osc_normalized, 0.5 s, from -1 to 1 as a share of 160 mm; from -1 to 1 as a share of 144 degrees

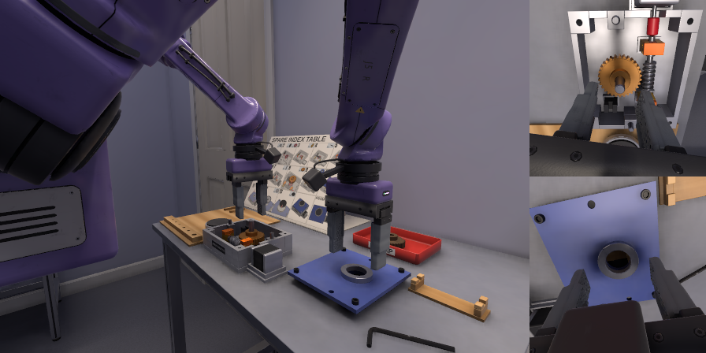R 462 -257 63, 0 0 -100, -2 -100 0, 70. L 421 -9 91, 0 0 -100, -98 21 0, 44. Base. Camera 86 -498 253, 61 78 -14, 79 -61 -2

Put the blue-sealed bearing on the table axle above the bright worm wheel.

[0.000, 0.000, 0.000, 0.000, 0.000, 0.000, -0.49, 0.360, 0.530, -0.078, 0.000, -0.001, 0.000, 0.00, 0.000, 0.000, 0.000]
